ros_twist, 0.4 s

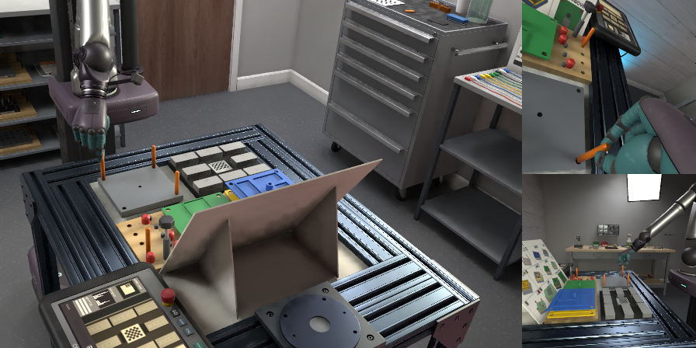R 451 -117 938, 6 -3 -100, 90 -44 6, 0, tips 17 38 124, 16 56 125, 6 45 63, -11 43 56, -22 42 51. Base. Camera 1597 -443 1643, -69 49 -53, 53 84 9

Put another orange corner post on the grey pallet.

twist: {linear: {x: -0.001, y: 0.000, z: -0.009}, angular: {x: 0.00, y: 0.00, z: 0.00}}
gripper: {position: 0.001}
thumb: {thumb_x: 0.000, thumb_y: 0.000, thumb_z: 0.000}
index: {index_x: 0.000, index_y: 0.000, index_z: 0.000}
middle: {middle_x: 0.000, middle_y: 0.000, middle_z: 0.000}
ring: {ring_x: 0.000, ring_y: 0.000, ring_z: 0.000}
little: {little_x: 0.000, little_y: 0.000, little_z: 0.000}
cmd_vel: {linear: {x: 0.000, y: 0.000}, angular: {z: 0.000}}
